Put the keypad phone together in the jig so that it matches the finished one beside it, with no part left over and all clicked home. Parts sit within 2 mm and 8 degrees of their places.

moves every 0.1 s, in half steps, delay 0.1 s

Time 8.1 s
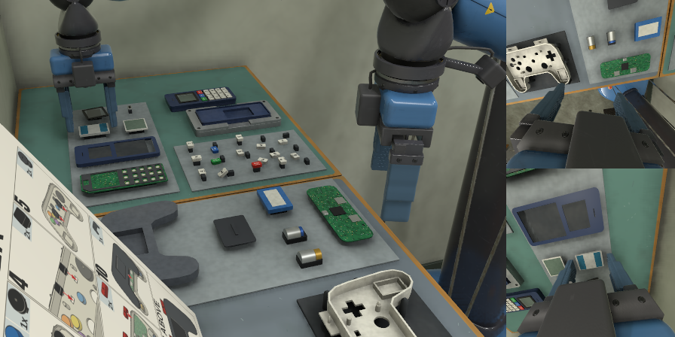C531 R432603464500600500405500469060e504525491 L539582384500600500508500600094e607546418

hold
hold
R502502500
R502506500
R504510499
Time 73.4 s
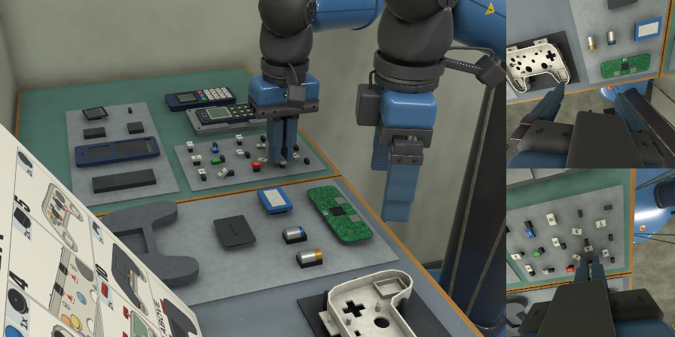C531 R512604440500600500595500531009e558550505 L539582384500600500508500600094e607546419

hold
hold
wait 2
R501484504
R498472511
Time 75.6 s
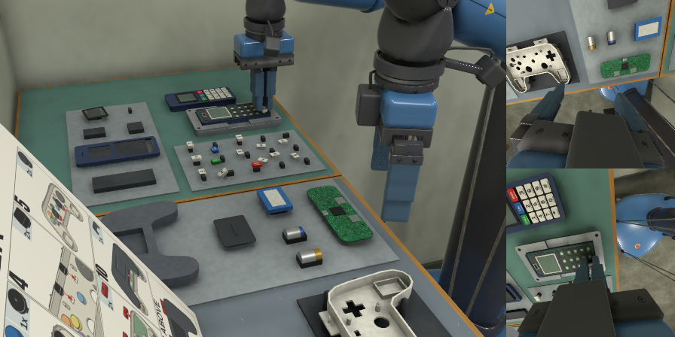C531 R505601482500600500595500531009e575550520 L539582384500600500508500600094e608546418

hold
R500500500
hold
R500502500
hold
R500502500
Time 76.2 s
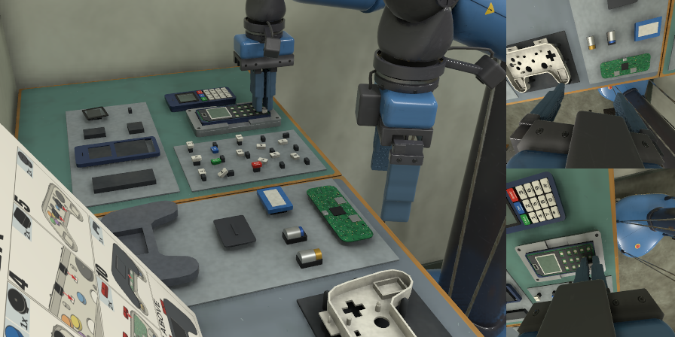C531 R505602482500600500595500531009e575550520 L539582384500600500508500600094e607546419

hold
R500502500
hold
hold
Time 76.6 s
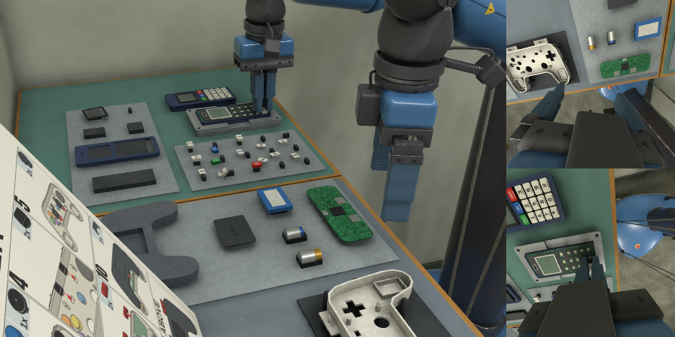C531 R505602482500600500595500531009e575550520 L539582384500600500508500600094e607546419

R500502502
hold
R500500500
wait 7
R500502502
hold
hold
hold
hold
R500504502
hold
hold
hold
hold
R500506502
R500508502
hold
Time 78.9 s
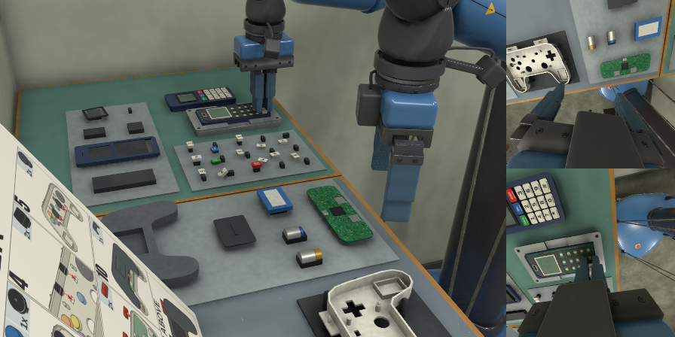C531 R505602483500600500595500531009e575550520 L540582384500600500508500600094e607546419

R500510502
R500512502
R498500500500500500500
R500500500
hold
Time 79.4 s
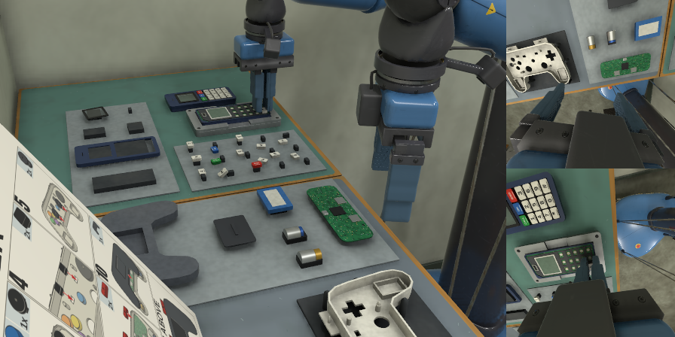C531 R505602483500600499595500531009e575550520 L539582384500600500508500600094e608546419

hold
hold
hold
R500500502500500500505
hold
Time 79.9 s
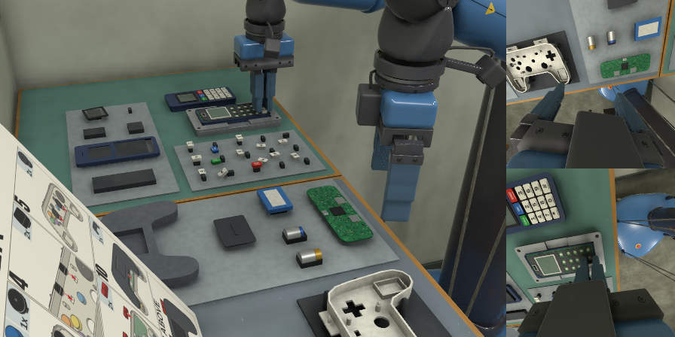C531 R505602483500600499595501531009e575550520 L539582384500600500508500600094e607546418

hold
R500498500502500500506
R499488496
R493478487
R484482465
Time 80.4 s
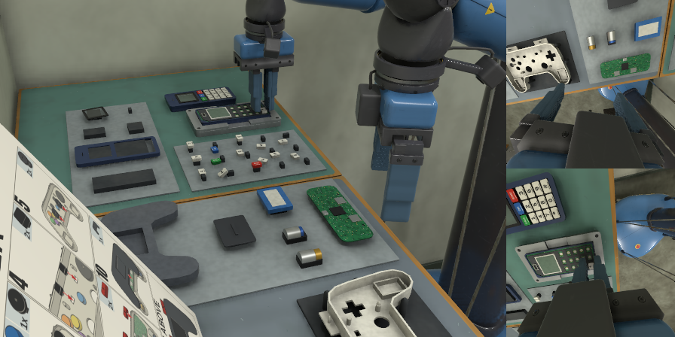C531 R505600482500600500595500531015e574550519 L539582384500600500508500600094e607546418

R475494444
R472500437
R472500437498500498504
R472500437
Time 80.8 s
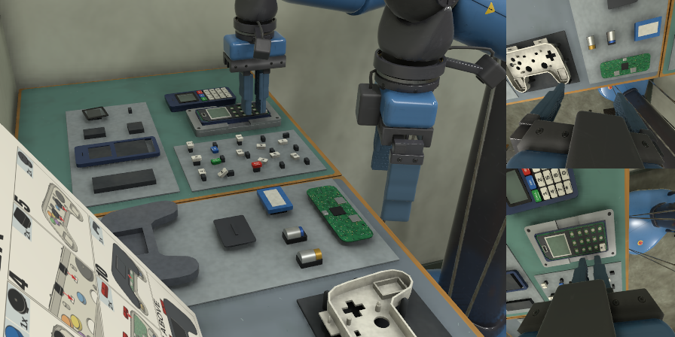C531 R499599470500600500595500531015e563551513 L539582384500600500508500600094e607546419

R473502442500500500500
R484512463
R494522483
R499516496
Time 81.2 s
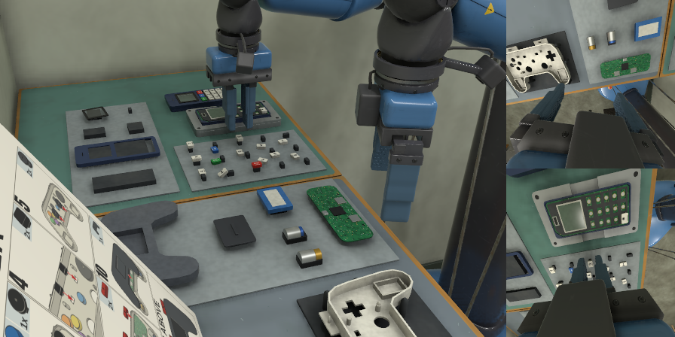C531 R495601459501600501595499531019e557551508 L539582384500600500508500600094e607546419

R500504500
hold
R500500500498500500503
hold
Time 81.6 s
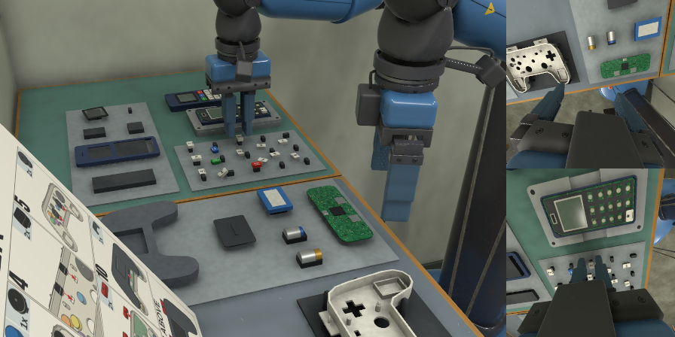C531 R495603459500600500595500531019e557551508 L539582384500600500508500600094e607546419

hold
hold
R500498500500500500503
R500498500500500500494
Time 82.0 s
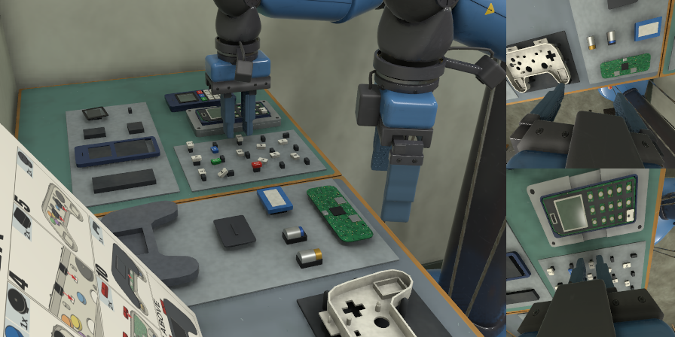C531 R495603459500600499595500531022e557551508 L539582384500600500508500600094e608546418

hold
hold
hold
R502502500
hold
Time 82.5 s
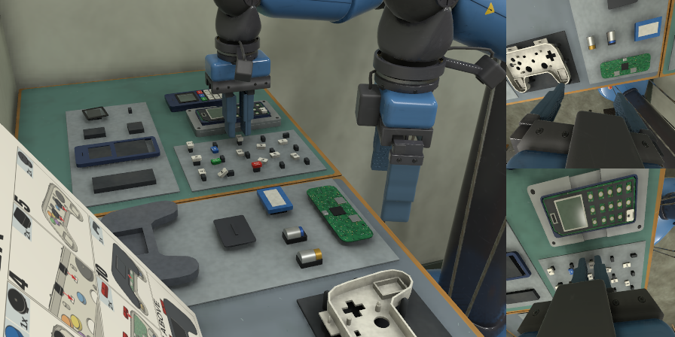C531 R494603459500600499595500531016e557551508 L539582384500600500508500600094e608546418

R500504502
R500504500
R500504500
R500502500
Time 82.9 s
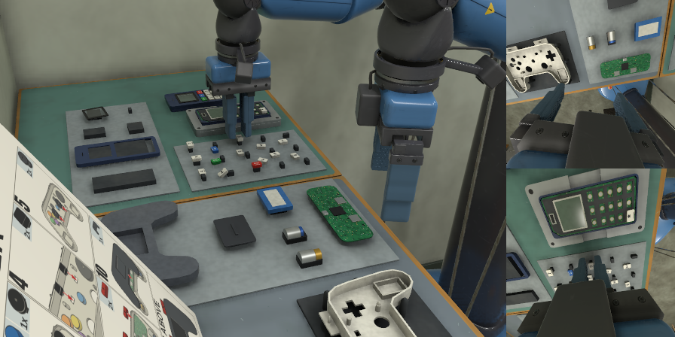C531 R495603459500600499595500531016e557551508 L539582384500600500508500600094e607546419

hold
R500500500500500500496
hold
hold
hold
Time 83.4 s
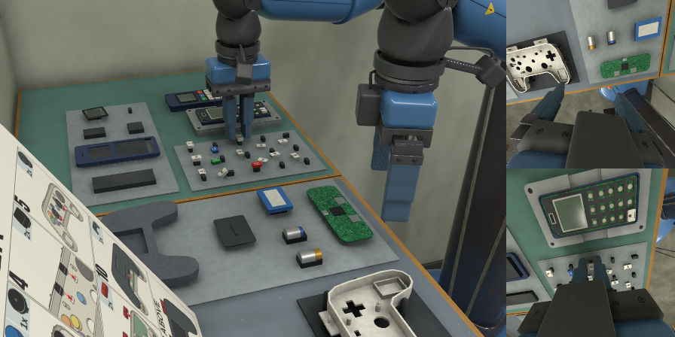C531 R495604459500600499595500531013e557551508 L539582384500600500508500600094e607546419

R502500500500500500496
hold
R500500502500500500497
hold
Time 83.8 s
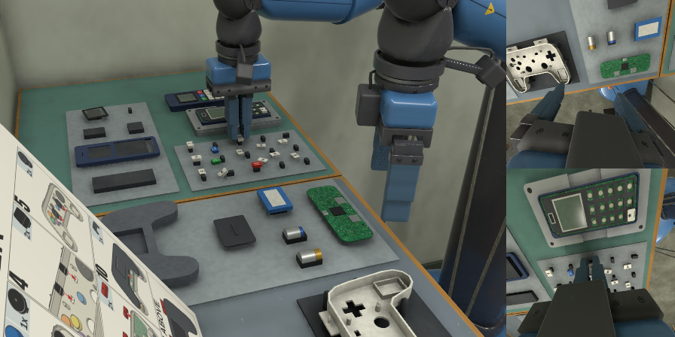C531 R495604459500600499595500531009e557551508 L539582384500600500508500600094e607546419

hold
hold
R501484504
R505472511
R512478534
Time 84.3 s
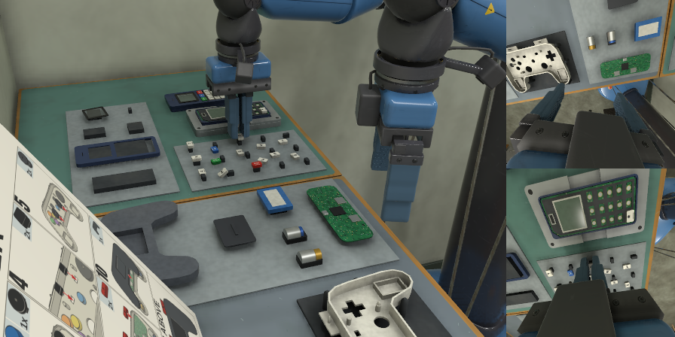C531 R495601460500600499595500531009e558551509 L539582384500600500508500600094e608546418

R521490559
R526496570
R524498573
R524500571
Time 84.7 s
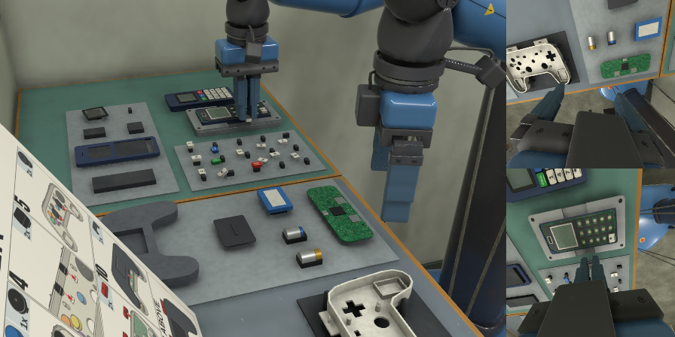C531 R499599473500600499595500531009e568551516 L539582384500600500508500600094e607546418

R523502567
R517508550
R510512528
R505510513
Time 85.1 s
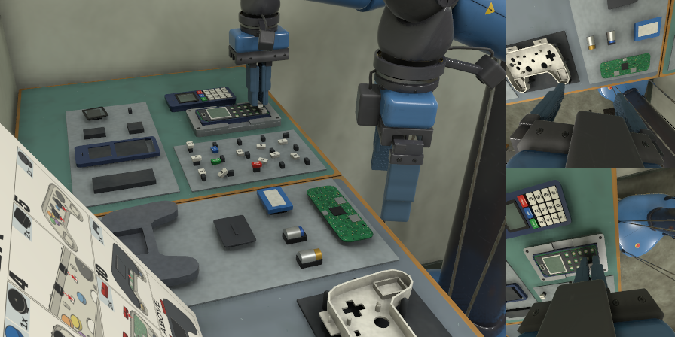C531 R504600485500600499595500531009e576550519 L539582384500600500508500600094e608546418

hold
R500502502502500500500
hold
hold
